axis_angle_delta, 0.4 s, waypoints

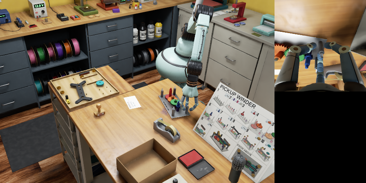R 159 -565 852, -1 -10 -99, 42 -90 9, 27, tips 0 -21 147, 19 11 147, -19 11 147. Base. Camera 481 -1831 1824, -38 74 -56, 89 46 1

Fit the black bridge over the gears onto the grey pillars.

position: -0.1 0.0 6.9; gripper: 2.7; thumb: 0.0 0.1 -0.1; index: 0.0 0.0 0.0; middle: 0.0 0.0 0.0
